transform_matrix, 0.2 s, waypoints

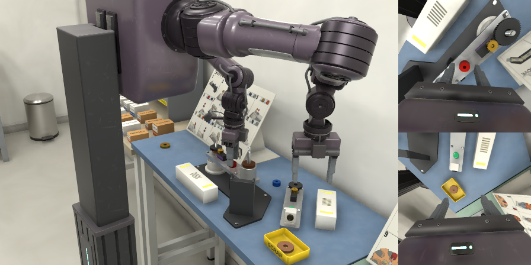R 336 -333 207, 0 0 -100, 79 -62 0, 77. L 373 33 97, 0 1 -100, 83 55 0, 46. Base. Camera -475 -977 772, 53 75 -40, 82 -58 -1
right matrix: 0.617 0.787 0.001 0.336 0.787 -0.617 -0.002 -0.333 -0.001 0.002 -1.000 0.207; gripper: 0.077
left matrix: -0.554 0.832 -0.002 0.373 0.832 0.554 0.006 0.033 0.006 0.002 -1.000 0.097; gripper: 0.046
base: 0.000 0.000 0.000

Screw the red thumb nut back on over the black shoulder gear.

right matrix: 0.617 0.787 0.001 0.336 0.787 -0.617 -0.001 -0.333 0.000 0.001 -1.000 0.207
left matrix: -0.554 0.832 0.000 0.373 0.832 0.554 0.005 0.034 0.004 0.003 -1.000 0.087
